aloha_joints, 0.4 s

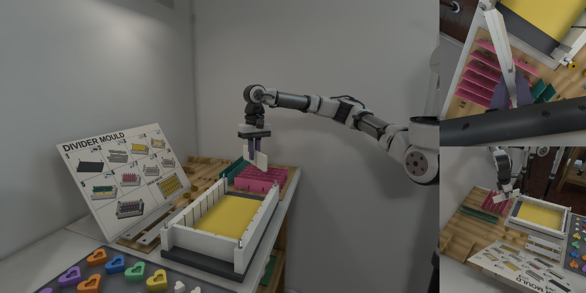R joints 61 104 -77 98 -74 100 -94, 732 -93 147, 0 0 -100, 73 68 0, 11. Torso joints 580. Base. Camera 481 731 397, 42 -88 -24, -91 -42 -3
[1.072, 1.810, -1.352, 1.703, -1.299, 1.751, -1.640, 0.10, 0.580, 0.000, 0.000, 0.000]

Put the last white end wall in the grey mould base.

[1.024, 1.795, -1.334, 1.723, -1.308, 1.766, -1.858, 0.00, 0.580, 0.000, 0.000, 0.000]
